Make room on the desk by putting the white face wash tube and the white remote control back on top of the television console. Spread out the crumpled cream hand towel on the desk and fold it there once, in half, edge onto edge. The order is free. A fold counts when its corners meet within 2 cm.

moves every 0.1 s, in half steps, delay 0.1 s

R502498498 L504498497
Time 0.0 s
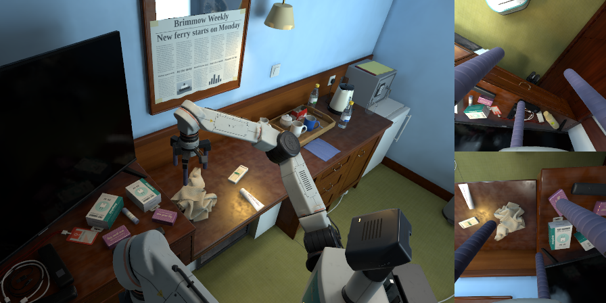C539 R478693454500600500491500400116e568669471 L470681318500600500491500400116e545645259

R507504505502498500500
R515512518504498497497
R526526536505496493500
R537540555507492491495
R543552568508490489500
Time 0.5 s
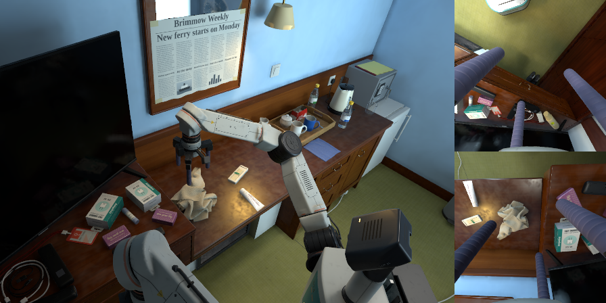C539 R483700462504600504495504400111e572671475 L470681318500600500491500400116e545645259

R548556573510490488500
R549556575512488488500
R549556577512488486496
R549554575512490486500
R549554575512490486500
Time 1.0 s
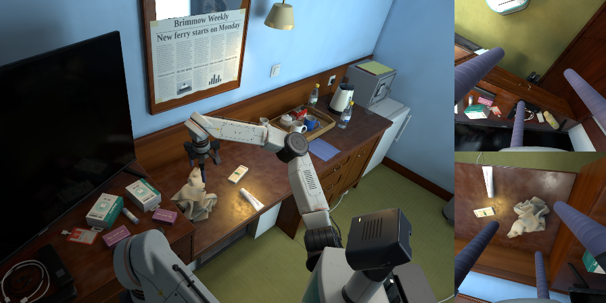C539 R497718486516597516508515401107e582677482 L470681318500600500491500400116e545645259

R549556577512488488500
R549556577512488488496
R549554577512490486500
R549554575512490486500
R547554576512488488500
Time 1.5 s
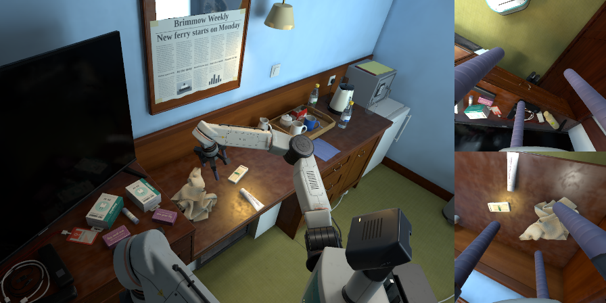C539 R508732506524593526519522404103e591685488 L470681318500600500491500400116e545645259

R547554576512488488496
R549554577514490488500
R549554577514490488500
R544550570512490488500
R538542563510490488500e514540512
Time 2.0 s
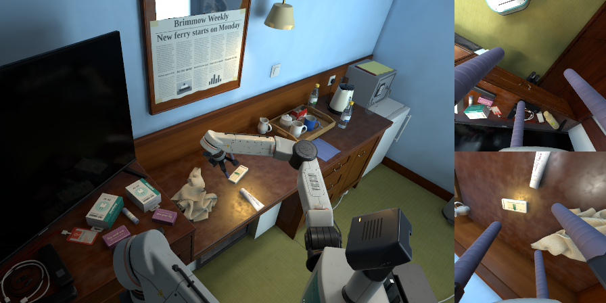C539 R521749529531586540533529410099e599695492 L470681318500600500491500400116e545645259

R535536557509492491496e515564516
R535538555509492491500e517588518
R537540557511492490500e516594514
R540542560511492490500e515590508 L502500498
R543546566512492488500e516586501
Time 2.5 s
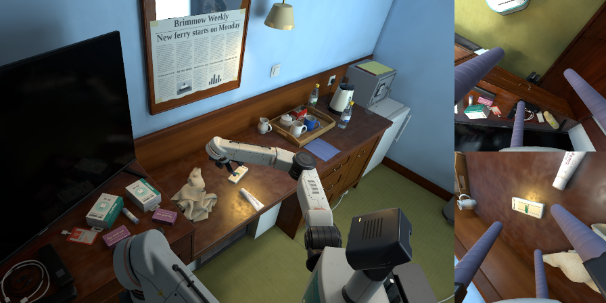C539 R530761545535580549543532416095e604718496 L470681318500600500491500400116e545645259

R548550571512490488496e520572499
R550550571512490488500e526550496
R550548573512490488500e528534496
R539538556511492490500e518512499
R521518533507494495500e506498501
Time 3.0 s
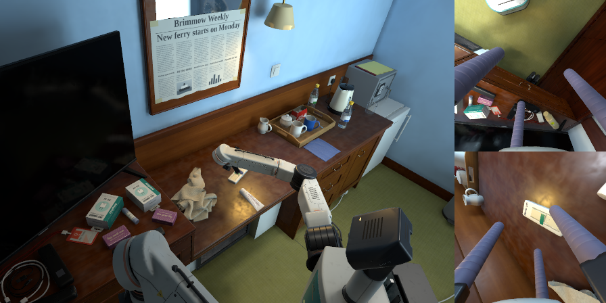C539 R540774562538572558553535423091e610731495 L470681318500600500491500400116e545645259

R510504515e504500499
hold
R504496497
hold
hold
hold
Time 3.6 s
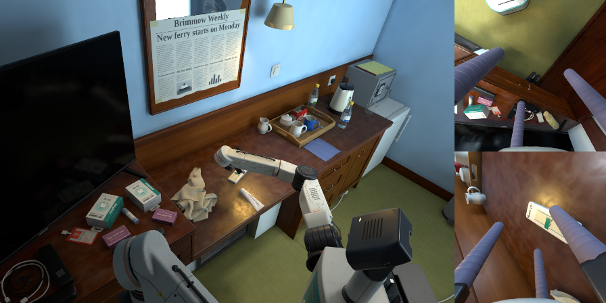C539 R541774564538571559554535424091e610731495 L470681318500600500491500400116e545645259

hold
R505494495
hold
hold
hold
R505508503
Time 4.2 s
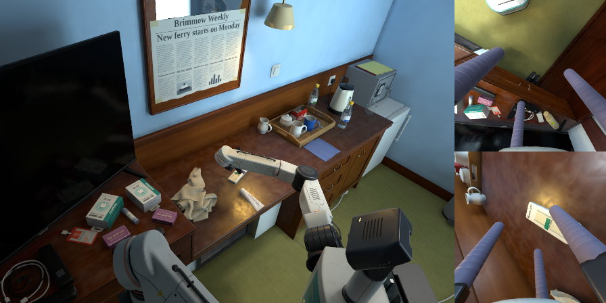C539 R541774563538571559554535424091e611731495 L470681318500600500491500400116e545645259

R510522511
R517538518
R518550521
R515552516
R509544509e498500500
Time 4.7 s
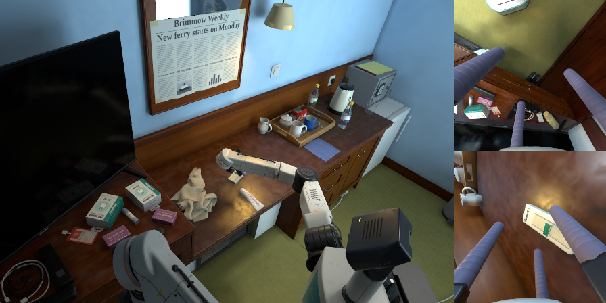C539 R544784568538571559554535423091e611735495 L470681318500600500491500400116e545645259

R504536501e494488503
R504528497502500500485
R501516496
R499506494500498502460
R499502494498498502460
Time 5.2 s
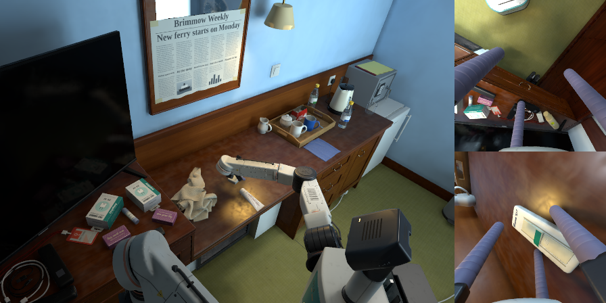C539 R544793569538570560554536424077e611733495 L470681318500600500491500400116e545646259

R501502494500500500475
hold
hold
hold
hold
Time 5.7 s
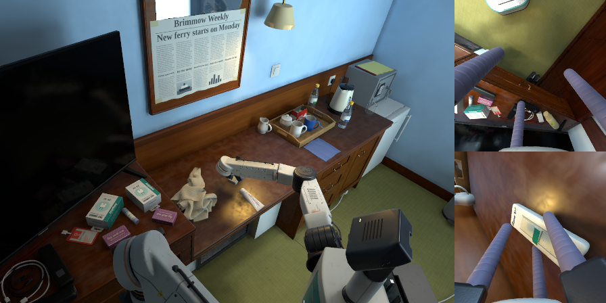C539 R544793568538570560554536424065e610733495 L470681318500600500491500400116e545646260

R505484493
R504464487
R503436481
R502418475500500500500
R494414464500498500500
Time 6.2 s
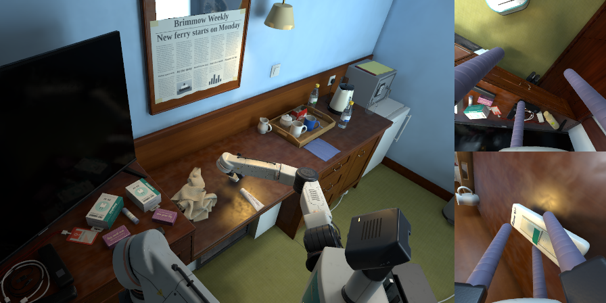C539 R544782565537571560554536424065e613734495 L470681318500600500491500400116e545646259

R485416456500494498500
R472424442500486498500
R462430427500478498500
R456438418500474498500
R454444412500474500500
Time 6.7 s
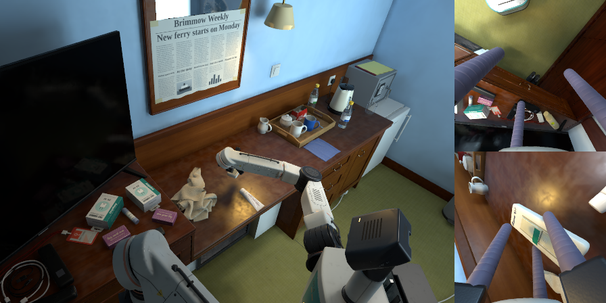C539 R535763549527571565566535434065e615732495 L470681318500600500491500400116e545646259

R451448411500474500500
R450450413500474500500
R450448413500474500500
R451448411500474498500
R451448411500474498500
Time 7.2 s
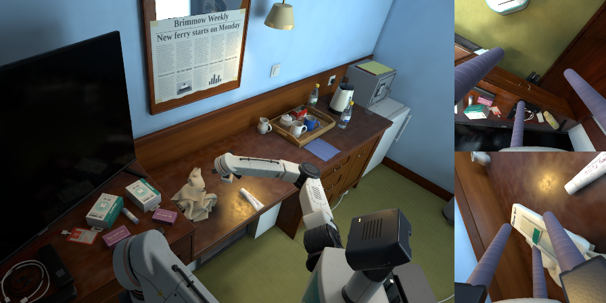C539 R522749525511570570580536452065e610725496 L470681318500600500491500400116e545646260

R451448411498474500500
R451448411498474500500
R451446411500474500500
R451446411500474500500
R451448411500472500500
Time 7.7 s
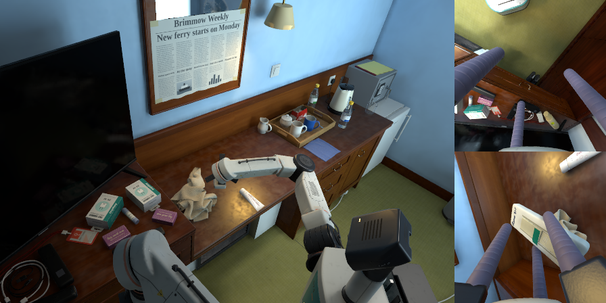C539 R508736501494570571590535473065e599713496 L470681318500600500491500400116e545646260

R453448410500472500500
R453448410500474500500
R451448409498474500500
R451448409498472500500
R451450411500472502500
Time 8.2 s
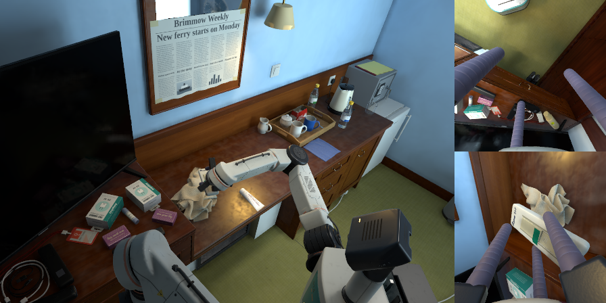C539 R493721475475571566594535499065e586699492 L470681318500600500491500400116e545646260

R451452411500474502500
R445456410500474500500
R439462409498472500500
R431472412498474500500
R426484417500476502500
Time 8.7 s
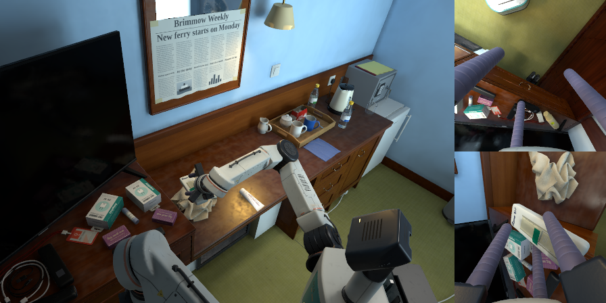C539 R476712451460571558592535520065e570689484 L470681318500600500491500400116e545645260

R422494419500478502500
R419498422500478502500
R416500420500478500500
R416500420500478502500
R419500422498478502500
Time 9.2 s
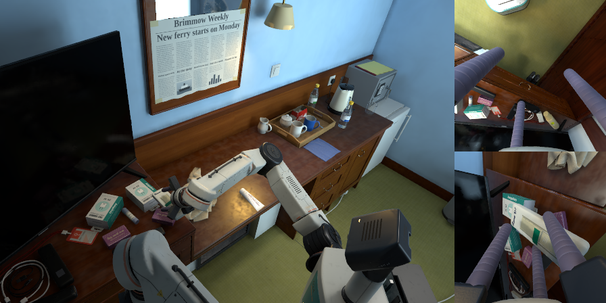C539 R456712432451571551587534536065e551687472 L470681318500600500491500400116e545645260

R419500424498478502500
R419500424500478502500
R419502422500478502500
R419502422500478502500
R419500422500478502500e440526439
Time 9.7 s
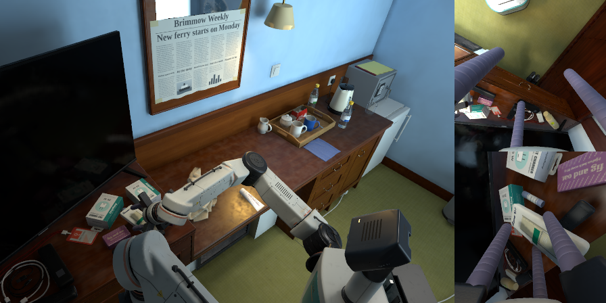C539 R431713408441571539577534554065e535689457 L470681318500600500491500400116e545645259

R419502422498478502500e443528436
R417506424498478502500
R418512428501480504500
R419520434501486504500
R429536449500492502500
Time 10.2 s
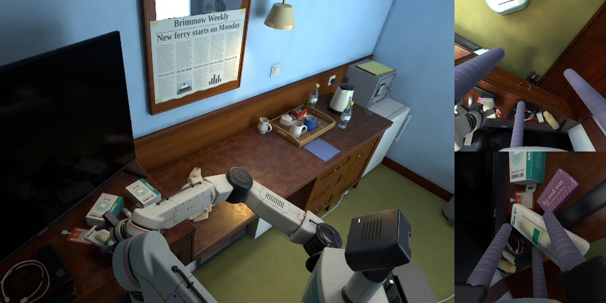C539 R411716390436571529568535565065e522695437 L470681317500600500491500400116e545645259

R444548464
R465552481
R482550491
R494544499
R500536502
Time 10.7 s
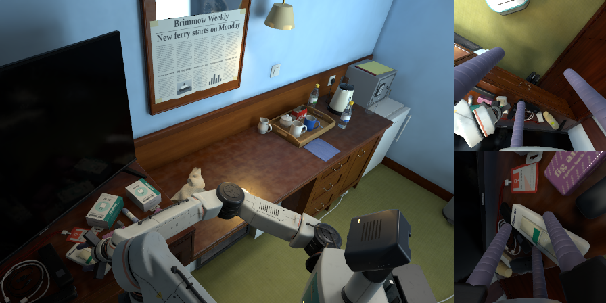C539 R401731385435571528567535566065e517702430 L470681317500600500491500400116e545645259

R502518502
hold
hold
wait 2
R502498502
R503498504
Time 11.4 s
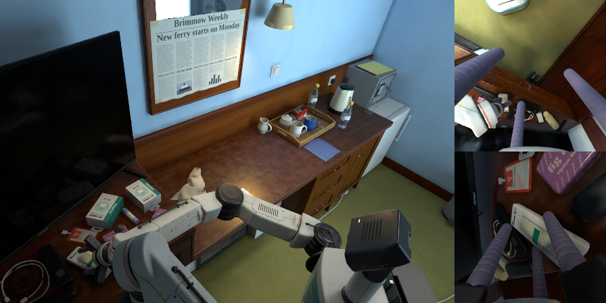C539 R401733385435571528567535566065e517704430 L470681317500600500491500400116e545645259

hold
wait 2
R504500501
R504504501
R502508502
R502510500
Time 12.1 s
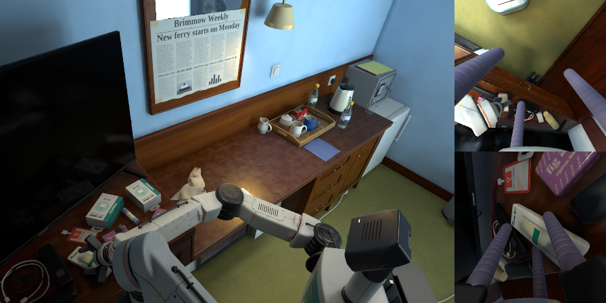C539 R402734385435571528567535566065e517704431 L470681317500600500491500400116e545645259

R502508500
R502512500
R502498500500500500500
hold
hold
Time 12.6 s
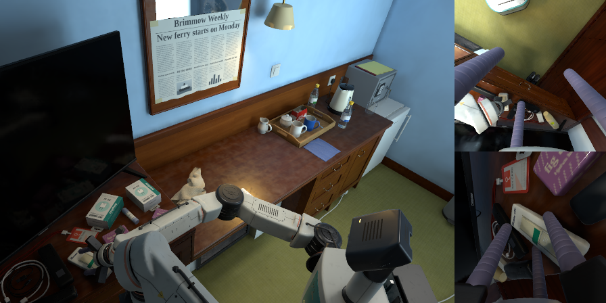C539 R402734385435571528566535566065e517705431 L470681317500600500491500400116e545645259

hold
hold
hold
R502498502500500500511
hold
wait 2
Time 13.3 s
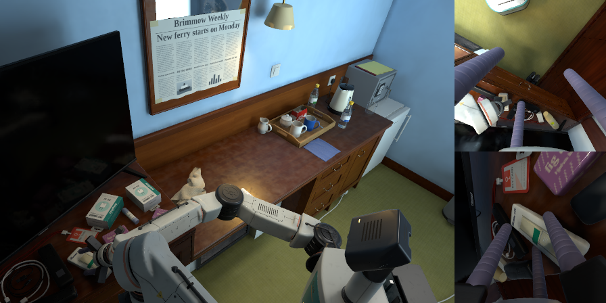C539 R401735385435571528566535566075e517705431 L470681317500600500491500400116e545645259

hold
hold
R506488499
R510474496
R520454497
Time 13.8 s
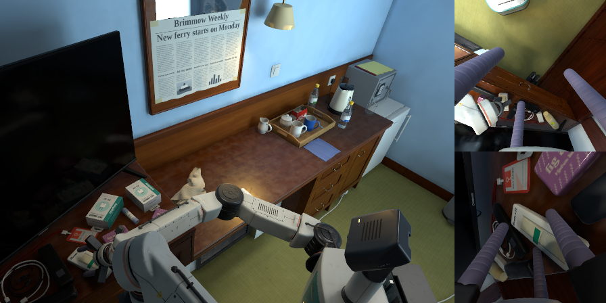C539 R402731385435571528566535566076e517703431 L470681317500600500491500400116e545645259

R532438499
R548432510
R565440524
R578458542
R585480553
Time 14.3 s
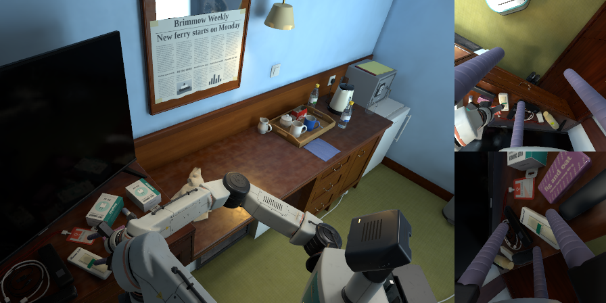C539 R416717389434570528566536566076e524694442 L470681317500600500491500400116e545645259

R588492559
R589498561
R589498561
R588498559
R590498558
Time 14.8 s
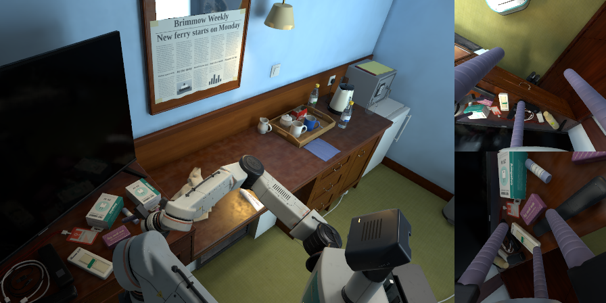C539 R440716406434570527566536566076e540694465 L470681318500600500491500400116e545645259

R591498560e563514563
R589498561
R589498561
R590498558
R590498558
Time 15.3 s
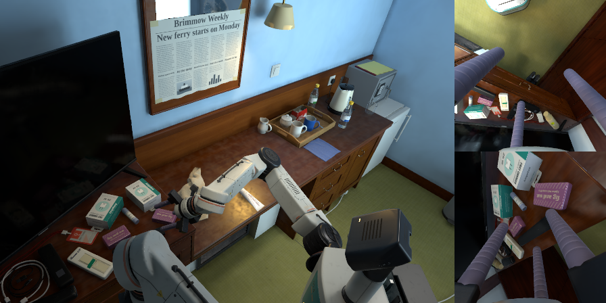C539 R464715422434570527566536566076e560697482 L470681318500600500491500400116e545645259

R588500559
R587502561
R583510564499500494500
R580520568496500488500
R574530571493500483500
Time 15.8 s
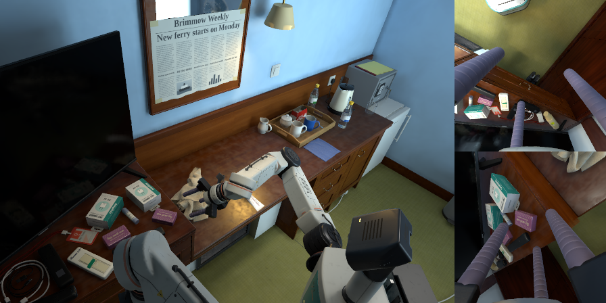C539 R489719442438574526567534566076e586706493 L470681318500600500491500400116e545645259

R571538574493500479500
R566542572493500479503
R564542573491502479500
R564542573490502477500
R566544572492500477500
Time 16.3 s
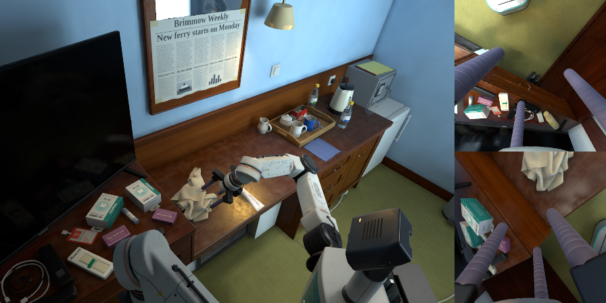C539 R506731463454586519573525563079e609718496 L470681318500600500491500400116e545645259

R564544571493500479500
R564542573493500479500
R564542573493500479500e555516489
R564542573493500479503e553512488
R566542570493500479500
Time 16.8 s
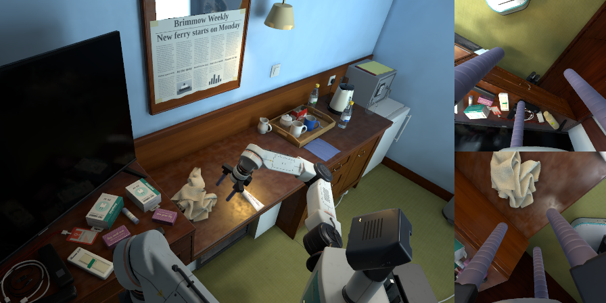C539 R522742482469594512576517562079e627726493 L470681318500600500491500400116e545645259

R564540571493500479500
R564540573493500479505
R564540573493500479500
R564542571493502479500
R564544569493502479500
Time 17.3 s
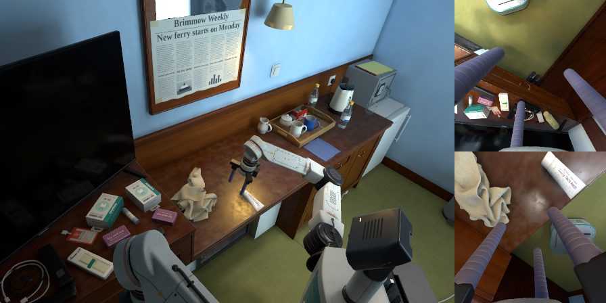C539 R539754502488599504579507561084e637727490 L470681318500600500491500400116e545645259

R559552565493500481500
R550564561495500485500
R541574552498500490500
R531578540
R523568527
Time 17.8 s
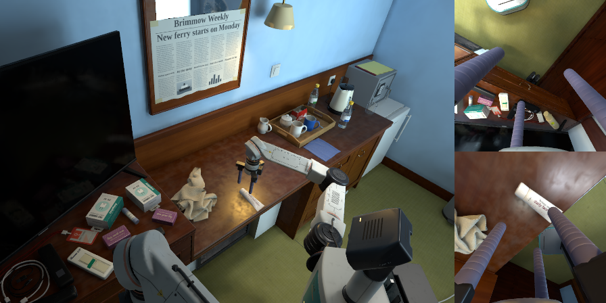C539 R552775519501600499579500561084e643728488 L470681318500600500491500400116e545645259

R515548516e511508494
R508528509
hold
hold
hold
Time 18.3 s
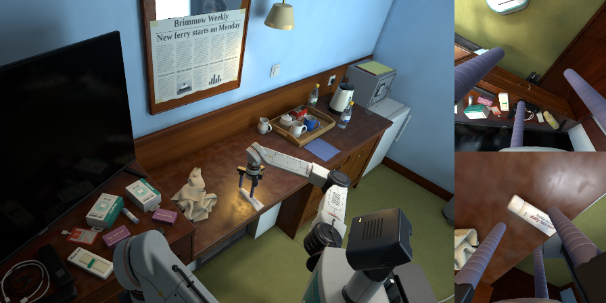C539 R553781521500600500579500561084e644729487 L470681318500600500491500400116e545645259

hold
hold
R502498498
R501498496
hold
R501496496
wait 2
R502510498
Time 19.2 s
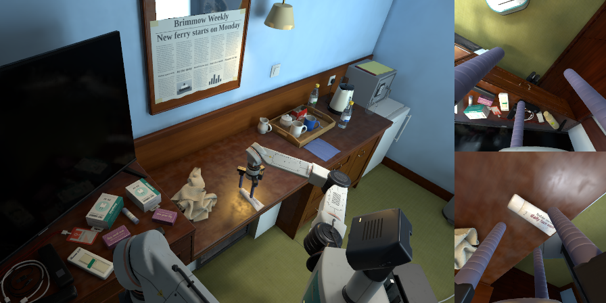C539 R553781520500600500579500561084e644729486 L470681318500600500491500400116e545645259

R502522498
R502536498
R500544498
R500548498
R502548498
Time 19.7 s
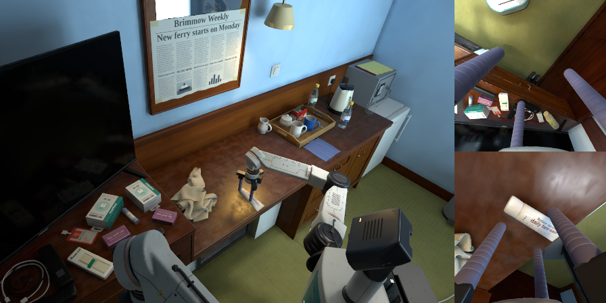C539 R553790520500600500579500561084e645732486 L470681318500600500491500400116e545645259

R502538498500498500500
R502526498
R502512498
hold
hold
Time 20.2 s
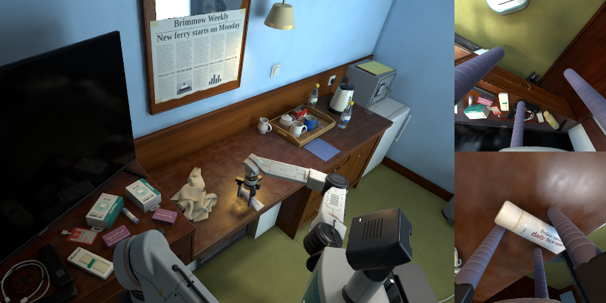C539 R553799520501600500578500562084e645733486 L470681318500600500491500400116e545645259

R502496498500500502460
R502496500500500502460
R502498500500500500460
R502498498502500500473
hold
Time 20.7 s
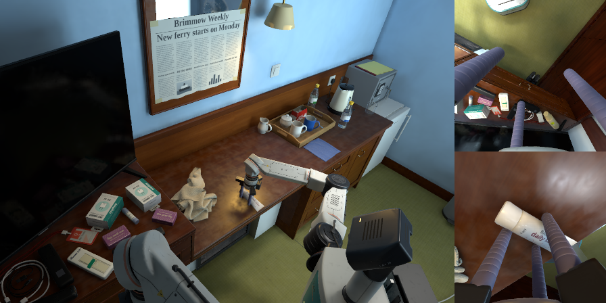C539 R553798520500600500578500562059e645733486 L470681318500600500491500400116e545645259

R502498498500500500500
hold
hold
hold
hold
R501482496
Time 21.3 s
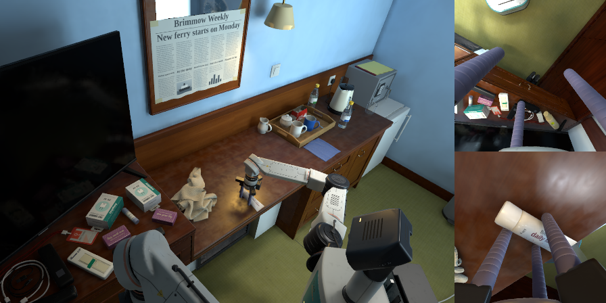C539 R553798520500600500578500562058e645733486 L470681318500600500491500400116e545645259

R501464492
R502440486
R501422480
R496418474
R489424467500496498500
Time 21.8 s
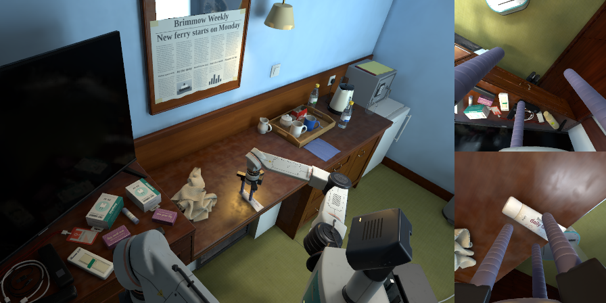C539 R552782516500600500578500562060e646730486 L470681318500600500491500400116e545645259

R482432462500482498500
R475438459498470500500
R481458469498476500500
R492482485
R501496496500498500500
